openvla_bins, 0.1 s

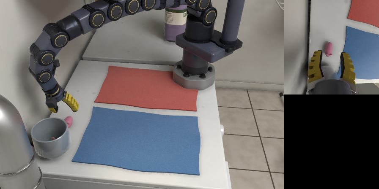R -240 39 916, 14 56 81, 99 -5 -14, 47. Camera 671, 0 -79 -61

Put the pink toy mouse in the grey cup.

128 129 130 128 129 128 131
